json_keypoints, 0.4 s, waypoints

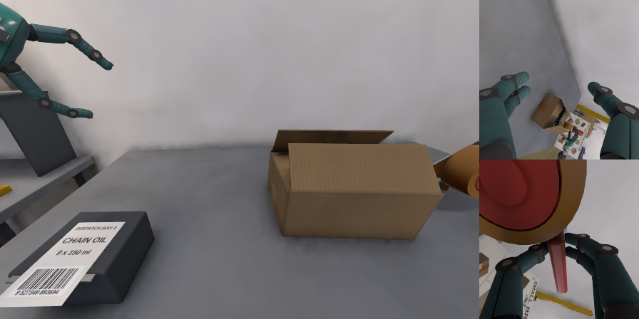R 528 -572 958, 100 -5 2, 1 59 80, 16, tips 0 -19 145, 12 14 146, -12 14 146. L 547 281 1057, 67 -45 -59, 49 -33 80, 86, tips 0 52 146, 12 -51 147, -12 -51 146. Base. Head 0 26. Camera 200 0 1072, 90 0 -44, 0 -100 0
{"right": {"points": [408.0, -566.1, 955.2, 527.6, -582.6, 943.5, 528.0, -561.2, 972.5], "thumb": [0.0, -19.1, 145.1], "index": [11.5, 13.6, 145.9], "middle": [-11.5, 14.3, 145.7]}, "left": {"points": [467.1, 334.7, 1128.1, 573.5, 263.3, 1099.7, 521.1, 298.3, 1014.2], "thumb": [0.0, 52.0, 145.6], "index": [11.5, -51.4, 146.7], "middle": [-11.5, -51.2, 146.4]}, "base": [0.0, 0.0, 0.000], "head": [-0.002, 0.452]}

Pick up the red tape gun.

{"right": {"points": [407.2, -566.0, 955.4, 526.9, -578.8, 949.2, 527.2, -565.5, 967.1], "thumb": [0.0, 2.9, 135.2], "index": [11.5, -2.1, 139.1], "middle": [-11.5, -2.0, 139.1]}, "left": {"points": [467.0, 334.1, 1128.4, 573.4, 262.6, 1100.0, 521.0, 298.1, 1014.3], "thumb": [0.0, 52.3, 145.5], "index": [11.5, -51.5, 146.0], "middle": [-11.5, -50.9, 146.4]}, "base": [2.8, 24.1, -0.026], "head": [0.006, 0.450]}
